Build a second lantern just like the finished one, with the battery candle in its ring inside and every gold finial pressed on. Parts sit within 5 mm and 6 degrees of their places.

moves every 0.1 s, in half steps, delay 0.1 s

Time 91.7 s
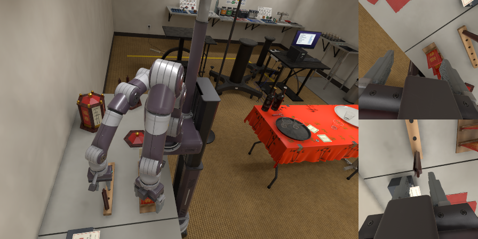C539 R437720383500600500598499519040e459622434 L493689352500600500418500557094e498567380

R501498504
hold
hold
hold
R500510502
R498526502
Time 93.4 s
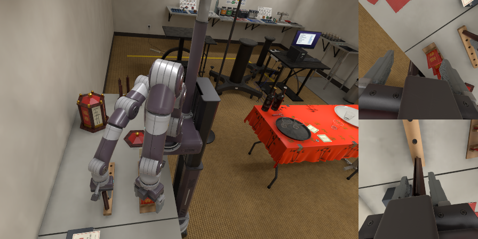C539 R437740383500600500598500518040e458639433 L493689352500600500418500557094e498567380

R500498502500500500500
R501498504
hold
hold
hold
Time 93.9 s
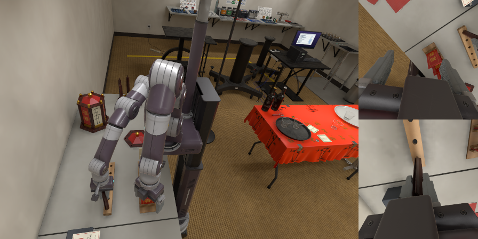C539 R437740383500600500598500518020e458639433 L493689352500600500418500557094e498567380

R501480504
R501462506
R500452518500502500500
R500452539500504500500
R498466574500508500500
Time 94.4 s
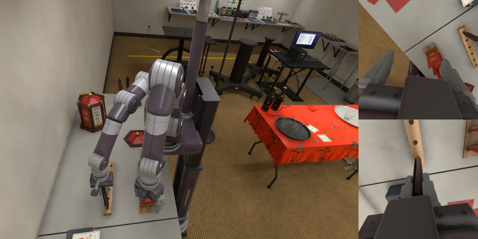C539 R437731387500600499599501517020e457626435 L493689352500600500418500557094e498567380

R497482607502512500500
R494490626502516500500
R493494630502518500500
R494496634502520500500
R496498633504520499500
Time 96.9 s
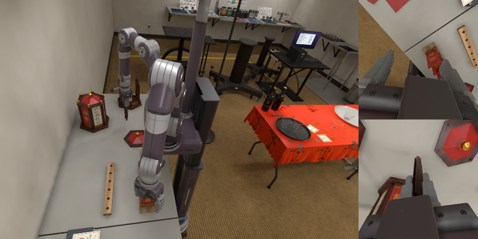C539 R428726559500600499555499417019e441600549 L493689353500600500418500557094e498568381

R496494633502522500500
R495496631502520500500
R494496632502518500500
R495496631502518500500
R495500619504516501500
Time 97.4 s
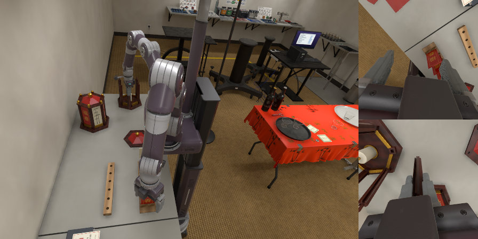C539 R427725595500600498539498408019e448609564 L493689353500600500418500557094e498567380

R496504601504512501500
R498508570
R500510541502504500500
R500506518
hold
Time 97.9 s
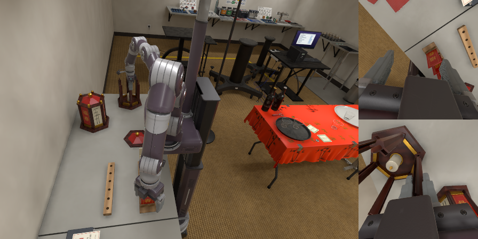C539 R426727611500600499533499405019e450618571 L493689353500600500418500557094e498567380

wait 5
R500498498
hold
hold
hold
R501504496
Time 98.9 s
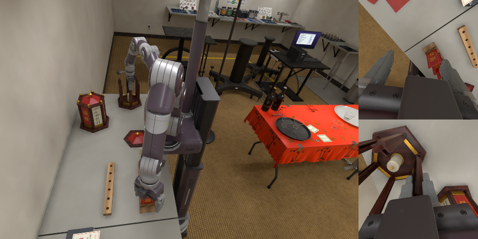C539 R426727611500600500533500405019e450618571 L493689353500600500418500557094e498567380

R499512494
R499514494502500498500
R501512496
R502512498
R500510500
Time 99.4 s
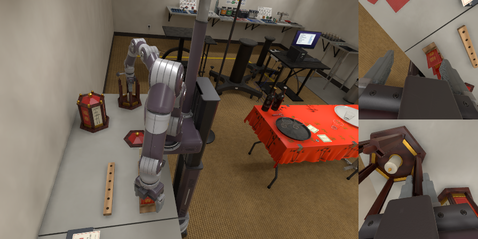C539 R426731610501600500533500405019e449621571 L493689353500600500418500557094e498567380

R502504500
hold
hold
R502506500
R502512500
R502514500
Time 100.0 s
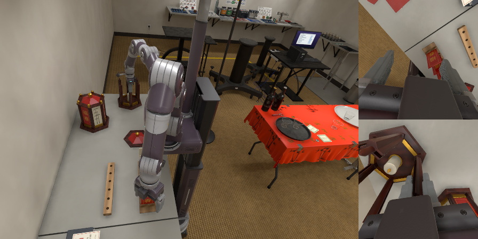C539 R426733610501600500533500405019e449623571 L493689353500600500418500557094e498567380

R502512500500500500521
hold
R502502498
hold
hold
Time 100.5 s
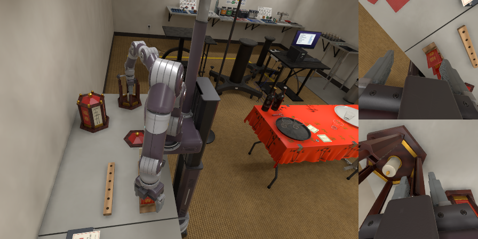C539 R426735610501600500533500405040e449625572 L493689353500600500418500557094e498567380

hold
R500478498 L504510479500504500460
R500454498 L508524456500510500460
R501424496 L512542426500518500460
R504406491500496500500 L513554404500528500472
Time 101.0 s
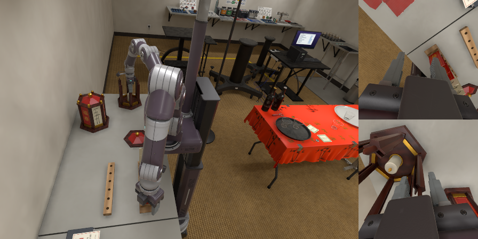C539 R426726611500600500533500405040e450617570 L494694344500600500423500563039e498572371

R512410479500484500500 L515560391500536500500
R521428463500470500500 L517562389498540500500
R532448445498446498500 L517560391498542500500
R541464431498424498500 L517560391498544500500
R541472431498414500500 L517562391496544499500
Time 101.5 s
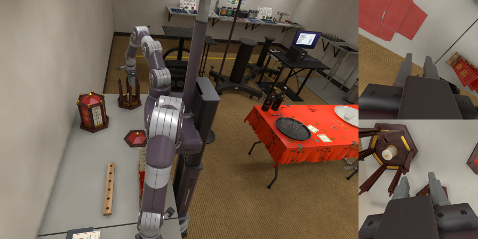C539 R432709599500600501567501425040e455597562 L498711315500600502451498587026e501593349

R538476435498412498500 L517562391496542499500
R537480438498412498500 L514556397496536501500
R535480440498412498500 L512550408496528501500
R535480442498412498500 L510538429496518499500
R533482442500410498500 L507526454498512498500
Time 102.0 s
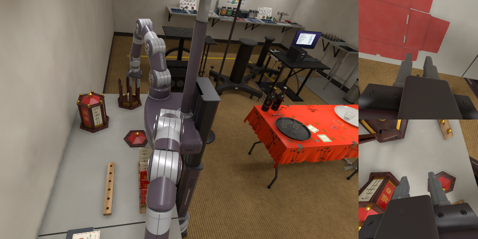C539 R442703582500600500600500499040e460585552 L502725290500600501479499598026e503617337

R535482442500412498500 L504510479
R537480440498412498500 L501502494
R538478435498416498500
R540478433498422498500 L500498502498500500500
R534480444500440498500
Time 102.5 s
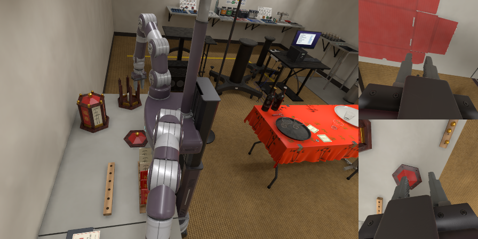C539 R452697565500600500571500571040e467576541 L502727287500600500481500598026e503620336

R525486460500462498500 L500498500
R512494479498482500500
R503500495498494500500
hold
R499500504
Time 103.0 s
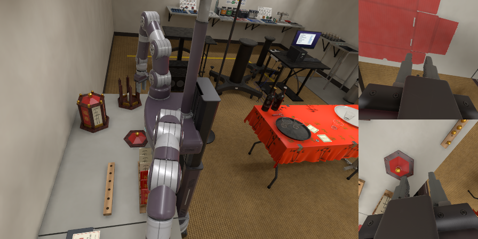C539 R455695559500600500557500582040e469573537 L502727287500600500481500598026e503620336

hold
hold
hold
R499500504 L498498500
L498498500
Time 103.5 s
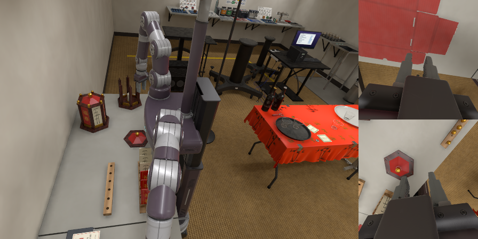C539 R455695559500600500557500582040e469573537 L502727287500600500481500598026e503620336

hold
hold
hold
B500495500
B499487500
B498478501
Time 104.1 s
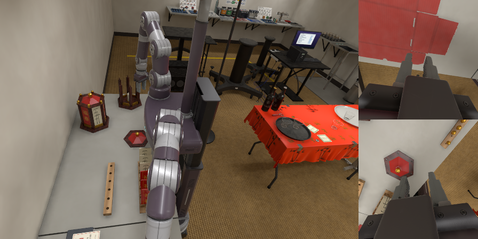C539 R455695560500600500557500582040e468573540 L502728287500600501481499598026e503620338

B498468501
B498460501
B497452501
B497446501
B497441501
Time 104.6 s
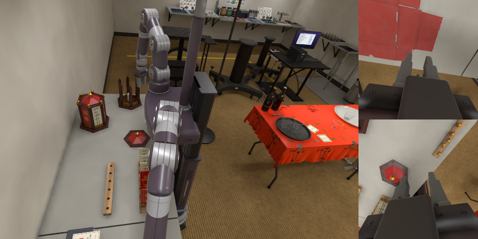C539 R452695581500600500557500582040e465573563 L500727309500600500481500598026e501620361

B496437501
B496433501
B496432501
B496431501
B496433501
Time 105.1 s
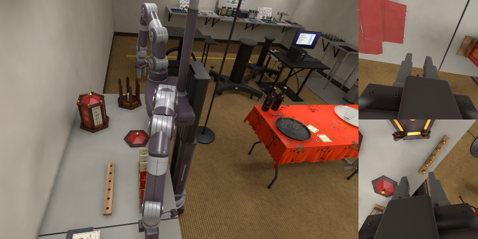C539 R447695617500600500556500583040e461573599 L497727344500600500481500598026e497620397

R500500500 B496435501
B496439501
B497443501
B497450501
B497457501
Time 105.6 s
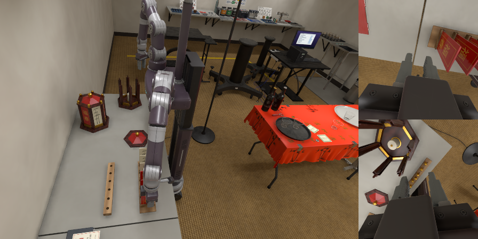C539 R443695650500600500556500583040e456573631 L493727378500600500480500598026e493620429

B498465501
B499473501
B499483500
B499492500
hold
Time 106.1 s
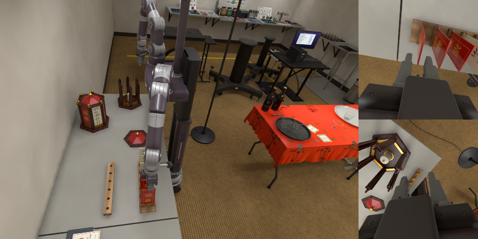C539 R441695666500600500556500583040e455573643 L491726393500600500480500598026e492620442

hold
hold
hold
hold
hold
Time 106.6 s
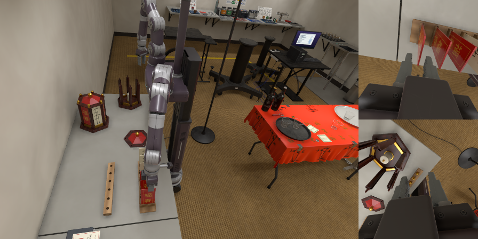C539 R441695664500600500556500583040e455573643 L492727392500600500480500598026e492620442

hold
hold
L495516503500502500500
L489534506
L489552506500502500500
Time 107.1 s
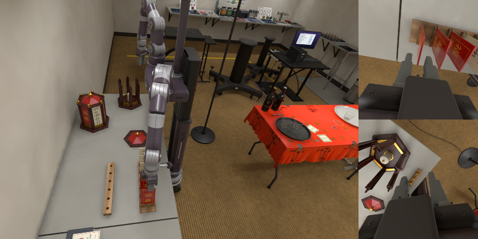C539 R441695665500600500556500583040e455573643 L491730393500600500481500598026e491623441

L493562504
L496556503
L498538502
L500518500
hold
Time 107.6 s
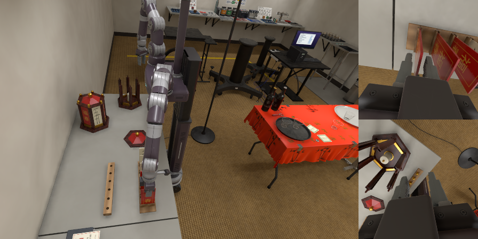C539 R441695664500600500556500583040e455573643 L489743393500600501481499598026e490635440

hold
L499498504498500500474
hold
hold
hold
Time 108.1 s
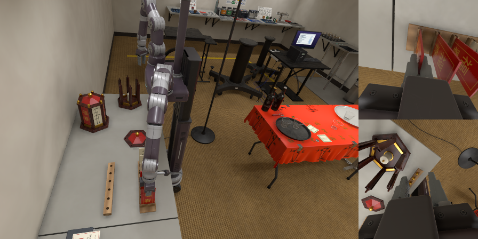C539 R441695665500600500556500583040e455573643 L489743393500600500481500598008e490634440

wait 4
L500496502
hold
hold
hold
L500478502
L500458502
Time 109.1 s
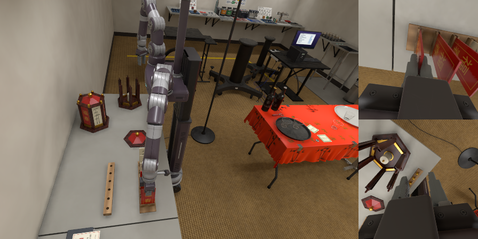C539 R441695665500600500556500583040e455573643 L489743393500600500481500598007e491632440

L499438504
L497420507
L496394509
L494378511
L491372516
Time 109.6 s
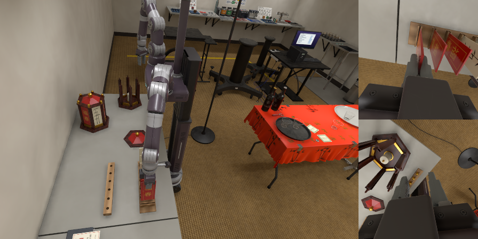C539 R441695664500600500556500583040e455573643 L489721394500600499481501598007e490611444

L488378521504502499500
L482402532
L471432549502502500500
L455460572
L442478597502504500500
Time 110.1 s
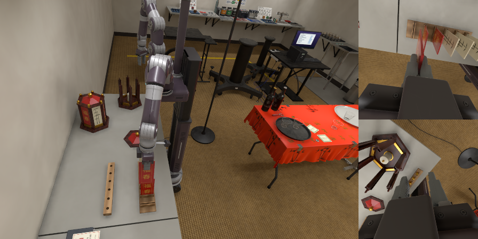C539 R441695665500600500556500583040e455573643 L483696403500600499483501598007e486590456

L436486611
L435488617502504500500
L438488618502506502500
L442490620502508502500
L444490619504506501500
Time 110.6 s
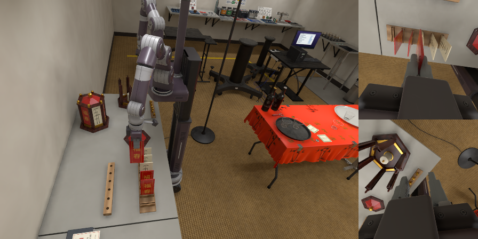C539 R441695665500600500556500583040e455573643 L466693432501600498487502599007e477577473

L446490619504506501500
L446490621502506502500
L449490622502508502500
L451490622504508501500
L453490622504508501500
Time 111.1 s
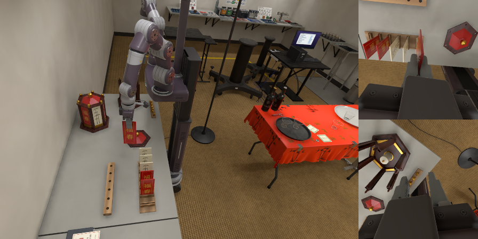C539 R441695665500600500556500583040e455573643 L451690464501600498493502600007e469569492

L453490623504508501500
L455490623504508501500
L457490625504508501500
L459490624504508501500
L462490626504508501500
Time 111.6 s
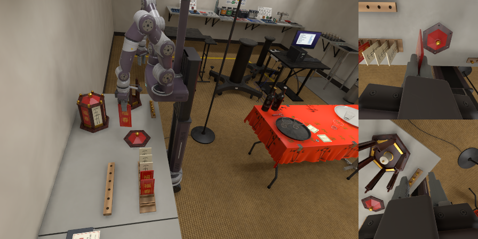C539 R441695665500600500556500583040e455573643 L439687497501600498500502600007e465566510

L464490627504508501500
L466490627506508501500
L468490627506506501500
L470490626506506501500
L470490628504508499500
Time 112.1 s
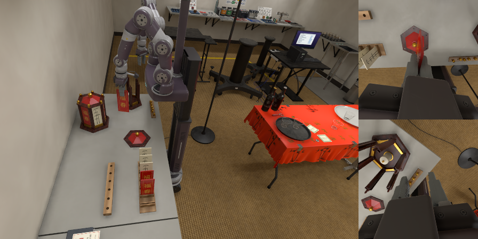C539 R441695665500600500556500583040e455573643 L429685531500600498507502600007e462567527

L472490628504508499500
L474490627504506499500
L478490627504506499500
L480488626504506501500
L483488628504506501500
